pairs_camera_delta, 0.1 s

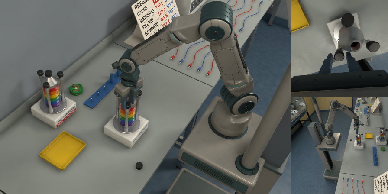R -72 26 1385, -8 70 71, 70 -47 54, 35. Base. Camera 1249, 8 -70 -71

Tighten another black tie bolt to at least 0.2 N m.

position x=+0 y=-5 z=-5 rotation rx=+0.7 ry=-5.6 rz=-5.7 | base forward=+0 left=+0 turn_left=+0.0
